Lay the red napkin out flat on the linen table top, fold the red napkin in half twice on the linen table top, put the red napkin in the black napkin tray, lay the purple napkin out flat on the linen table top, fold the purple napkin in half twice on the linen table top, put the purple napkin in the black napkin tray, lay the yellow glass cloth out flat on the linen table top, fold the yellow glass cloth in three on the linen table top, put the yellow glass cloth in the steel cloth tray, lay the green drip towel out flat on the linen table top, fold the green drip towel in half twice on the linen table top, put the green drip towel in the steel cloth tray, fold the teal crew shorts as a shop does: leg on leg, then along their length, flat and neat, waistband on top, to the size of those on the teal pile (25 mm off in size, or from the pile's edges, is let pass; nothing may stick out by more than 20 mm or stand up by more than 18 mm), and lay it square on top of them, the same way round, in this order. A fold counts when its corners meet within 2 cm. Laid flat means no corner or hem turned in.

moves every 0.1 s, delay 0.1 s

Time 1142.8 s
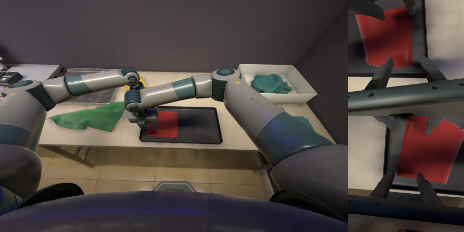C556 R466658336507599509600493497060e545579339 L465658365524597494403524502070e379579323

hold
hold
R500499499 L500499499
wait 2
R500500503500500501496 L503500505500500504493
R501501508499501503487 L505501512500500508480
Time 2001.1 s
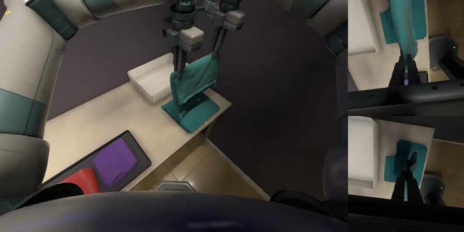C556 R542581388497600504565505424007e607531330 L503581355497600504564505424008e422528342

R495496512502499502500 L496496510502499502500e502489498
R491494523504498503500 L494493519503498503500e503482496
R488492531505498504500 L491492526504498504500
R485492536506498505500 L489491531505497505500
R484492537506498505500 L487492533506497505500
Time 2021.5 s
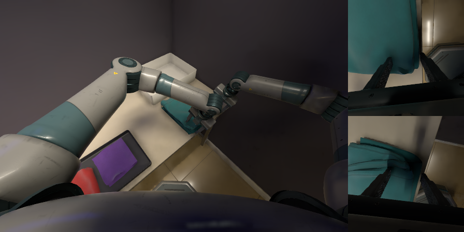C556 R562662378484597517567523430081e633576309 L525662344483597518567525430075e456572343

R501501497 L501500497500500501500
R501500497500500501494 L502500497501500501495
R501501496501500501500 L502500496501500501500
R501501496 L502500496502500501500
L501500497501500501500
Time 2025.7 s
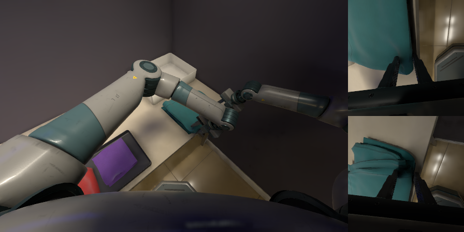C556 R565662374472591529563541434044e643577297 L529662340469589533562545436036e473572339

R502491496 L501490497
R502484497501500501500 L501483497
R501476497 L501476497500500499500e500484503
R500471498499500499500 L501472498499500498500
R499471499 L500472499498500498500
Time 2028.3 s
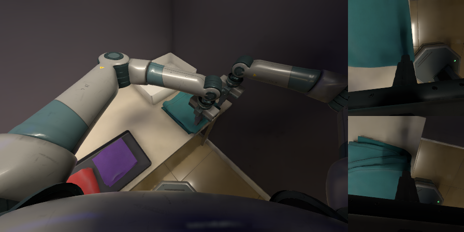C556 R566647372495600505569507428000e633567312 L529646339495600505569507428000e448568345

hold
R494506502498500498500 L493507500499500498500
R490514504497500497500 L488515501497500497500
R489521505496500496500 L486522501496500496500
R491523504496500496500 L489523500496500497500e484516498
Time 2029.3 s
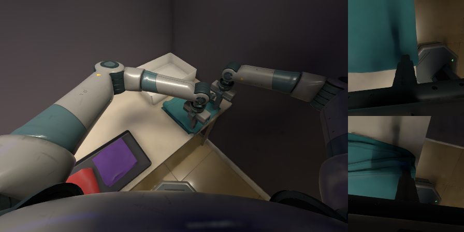C556 R563658374500600500569500428000e625571318 L525658339500600500569500428000e441575344

R499506499 L498506499
R499505500 L499505499
L499504499
R500503499
L499503499
hold
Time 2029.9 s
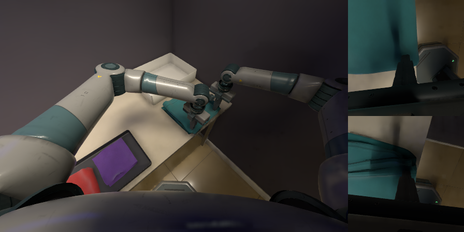C556 R563660375500600500569500428000e625572319 L525660340500600500569500428000e441577344

hold
L499500499
L500496499
L501487497
L504480493
L514480482
L523487473
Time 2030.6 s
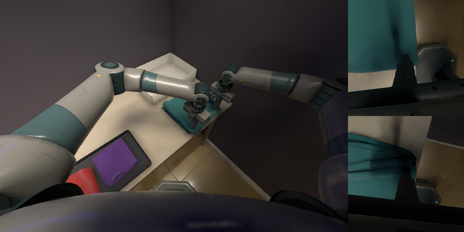C556 R563660374500600500570500428000e625572318 L525657339500600500569500428000e442575344

L525504471
L520518477
L511526486e514516494
R499502499 L503525495
L498517501
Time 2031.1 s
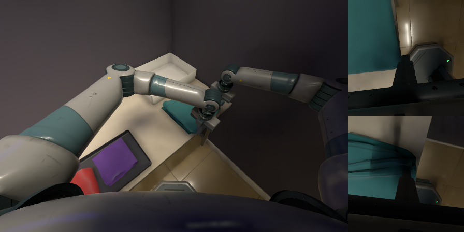C556 R563660374500600500570501428000e624572319 L534660330499600500569500428000e451579342

L496509503
L497503503
hold
hold
hold
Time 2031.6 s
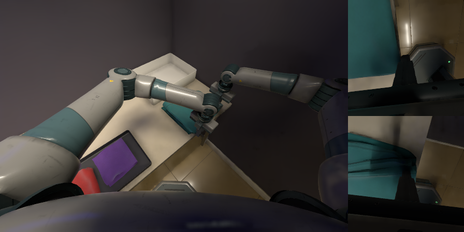C556 R563660374500600500569500428000e624573319 L533664331500600500569500428000e450581342

L498499500
hold
L497499501
L497499502
L497499503
L497499503
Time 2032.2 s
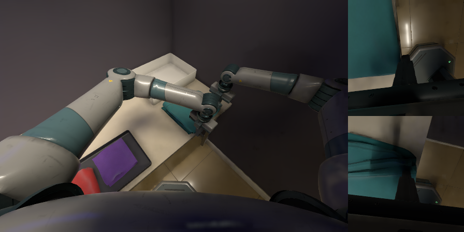C556 R563660374500600500569500428000e624573319 L532664332500600500569500428000e450581342

L497499502
L496499502
L496499502
L496499503
L496500503
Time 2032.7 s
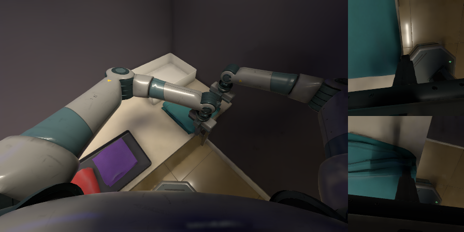C556 R563660374500600500569500428000e624573319 L531663333500600500569500428000e449580342

L496500503
L496500502
hold
L498499501
hold
hold
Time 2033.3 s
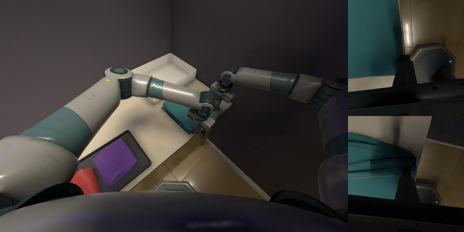C556 R563660374500600500569500428000e624573319 L530664334500600500569500428000e447580342

L500500499
L501500497
L503499495
L505498493
L506497491
L506494491
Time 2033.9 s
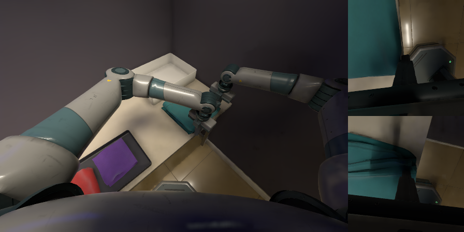C556 R563660374500600500569500428000e624573319 L532663332500600500569500428000e448580342

L505488492
L503480495
L500472498
L498468501
L496470503
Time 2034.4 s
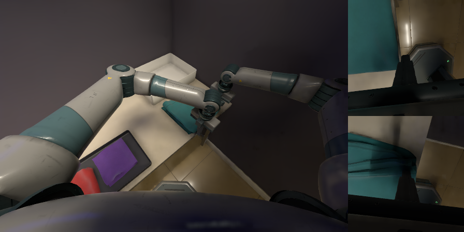C556 R563660374500600500569500428000e624573319 L533657330500600500569500428000e450578343

L495475503
L496484502
Le499493502
hold
hold
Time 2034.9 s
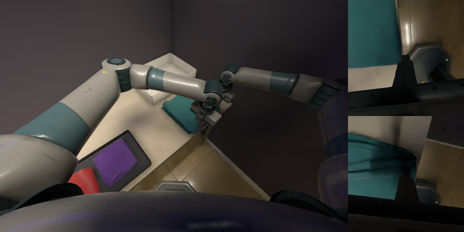C556 R563660374500600500570500428000e625572319 L532649332500600500569500428000e449572344

hold
hold
L486499515
L472498531
L461498545
L459498546
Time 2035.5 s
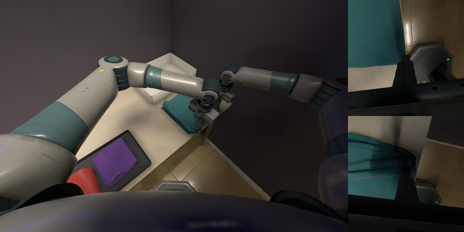C556 R563660375500600500570501428000e624572319 L529648336500600500569500428000e445571345

L470498534
L483498518
hold
hold
hold
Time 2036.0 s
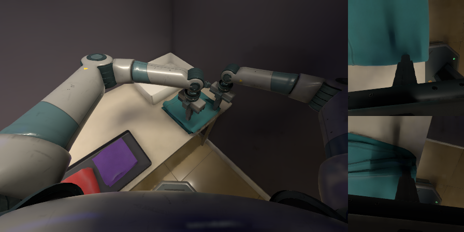C556 R563660374500600500569500428000e625572318 L518648348500600500569500428000e434569345

L485500516
L470500532e475495499
L459500546
L458500547
L470500534
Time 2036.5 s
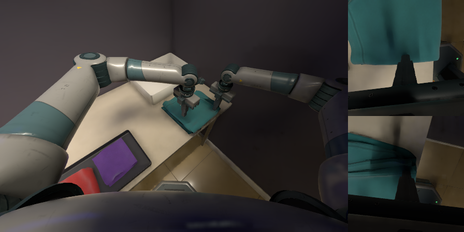C556 R563660374500600500570500428000e625572318 L511648356500600500569500428000e427568345

L483500518
hold
hold
hold
L486499515
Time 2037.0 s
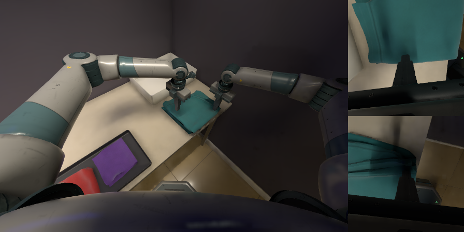C556 R563660374500600500569500428000e625572318 L503648365500600500569500428000e422567344

L473499531
L462499543
L460500544e482496497
L471500532
L484499517
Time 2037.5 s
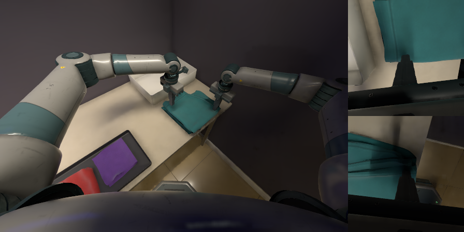C556 R563660374500600500569500428000e625572318 L494648376500600499569500428000e417567343

hold
hold
L499499500
hold
L506499507
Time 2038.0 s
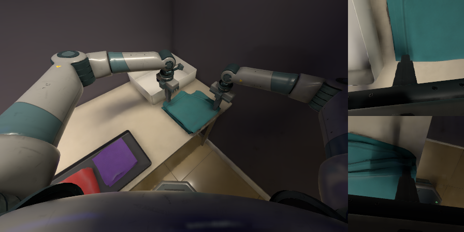C556 R563660374500600500569500428000e625572318 L490648381500600500569500428000e415566343

L518497519
L529495531
L536494537
L531495532
L520497520
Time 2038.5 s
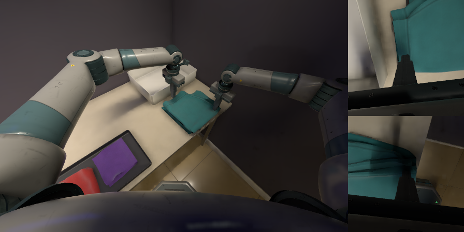C556 R563660374500600500569500428000e625572318 L499647391500600499569500428000e426566345

hold
hold
hold
hold
L509500509
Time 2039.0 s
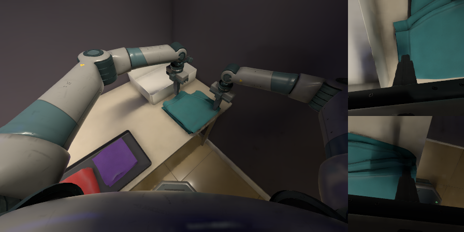C556 R563660374500600500569500428000e625572318 L502647395500600500569500428000e434566345

L519501519
L527502526
L528502527
L520501520
hold
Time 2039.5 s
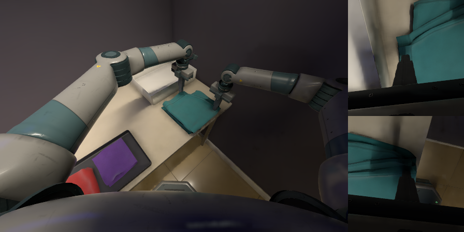C556 R563660374500600500570500428000e625572318 L511647403500600499569499428000e447567345

hold
hold
hold
hold
L501508502
L502517504
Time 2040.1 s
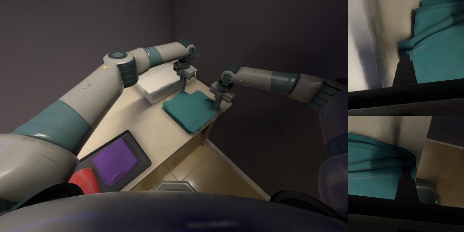C556 R563660374500600500569500428000e625572318 L512647405500600500569500428000e453567344

L502521504
L501520503
L500517501
L499516499
L499515499
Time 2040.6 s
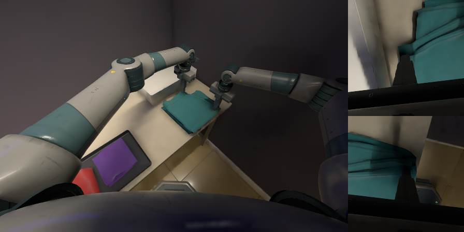C556 R563660374500600500570500428000e625572318 L513655407500600500569500428000e458572343

L499514499
L500511498
L499508498
L499506498
L499506498
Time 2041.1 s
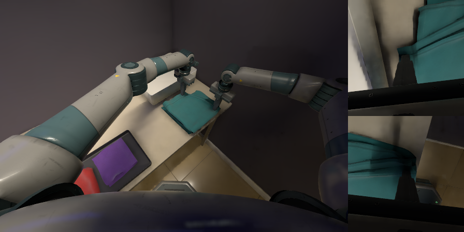C556 R563660374500600500569500428000e625572318 L513660407500600500569500428000e461575342

L499507498
hold
hold
L499505498
L499503498
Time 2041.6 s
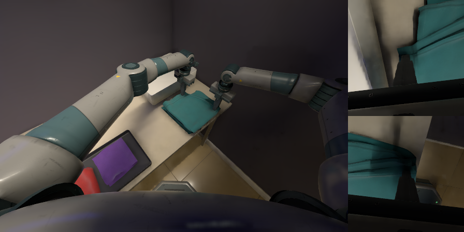C556 R563660375500600501569500428000e625572319 L513660407500600500569500428000e461575342

L499500498e502497500
L499496498
L498490498
L498484498
L498478499
L498474498
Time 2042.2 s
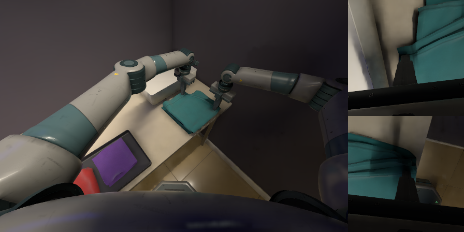C556 R563660374500600500570500428000e625572318 L513658407500600500569500428000e459573342

L499476499
L499481498
L499488499
hold
hold
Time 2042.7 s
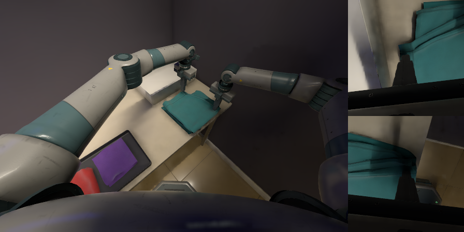C556 R563660374500600500570500428000e625572318 L513650407500600500569500428000e457568344

hold
L491499491
R500503499 L482499483
R499504499 L468499472
L458500465e432498503
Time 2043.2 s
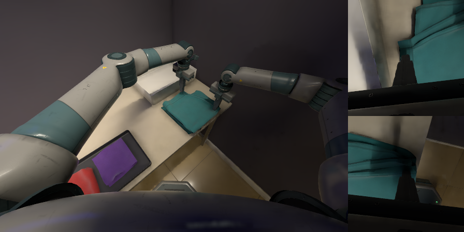C556 R563660374500600500570500428000e624572318 L510649404500600500569500428000e451568344

L454501460
L454503460
R500505499 L456505461
R500504499 L459508464
R500503499 L468512472
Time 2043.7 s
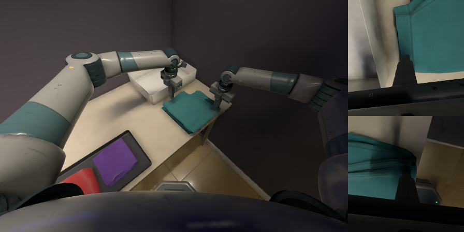C556 R563660375500600500569500428000e625573318 L493651389500600501569501428000e424568344

R500501499 L478516480
R500497499 L489519489
R500493499 L495519494
R500490499 L498515497e503507500
R500489499 L499510498
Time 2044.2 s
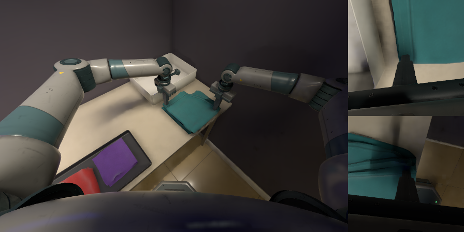C556 R563659374500600500569500428000e625572318 L486658382500600500569500428000e413571341

R500489498 L500505499
R500490498 L500503499
R499491498 L500503499
R499491499 L500503499
R499491499
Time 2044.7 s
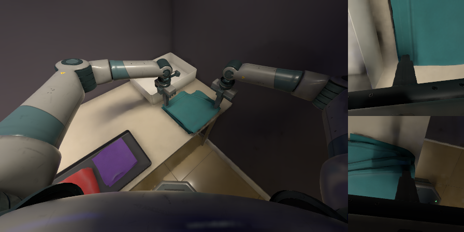C556 R564655374500600500569500428000e626570318 L486660382500600500569500428000e414571341

R499492499 L500502499
R500492498 L500502499
R500492498 L500503499
R501492499
R501492499 L500503499
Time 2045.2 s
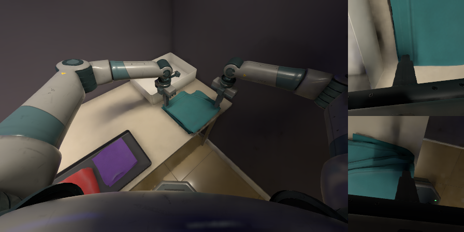C556 R564652374500600500569500428000e626569318 L486660382500600500569500428000e414572341

R501492498 L500504499
R501492498
R501493498
hold
R500497498
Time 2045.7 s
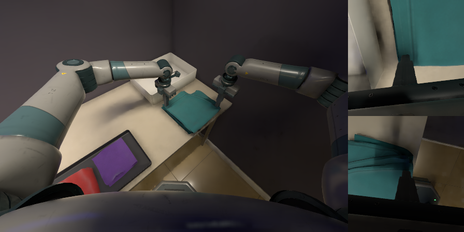C556 R564649374500600500569500428000e627567318 L486660383500600500569500428000e414572342

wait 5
R500500500
hold
hold
hold
R494499506
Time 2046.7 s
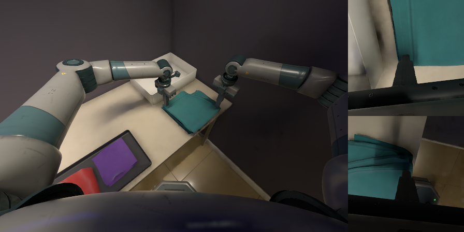C556 R565649373500600500569500428000e628567318 L486660383500600500569500428000e414572342

R488499512
R480499521
R473499528
R469498532
R468498533
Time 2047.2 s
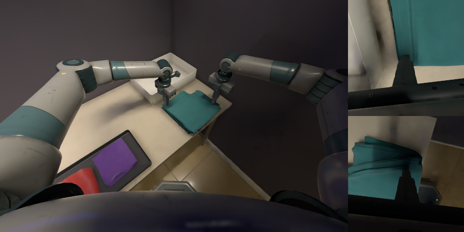C556 R558649381500600500569500428000e621567322 L486660383500600500569500428000e414572342

R473497528
R479498522
R487498513
hold
hold
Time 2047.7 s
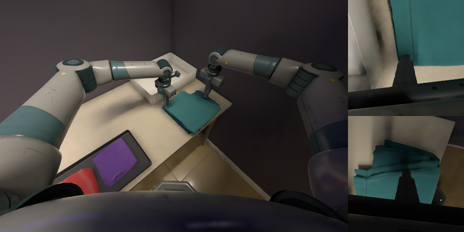C556 R549648390500600500569500428000e609568330 L486660382500600500569500428000e414572341

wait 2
R500499500 L500502499
R500498500 L500500499
R500497500 L500497499
R499495499 L500494499
R499493498 L499489499
R499491497 L499483499
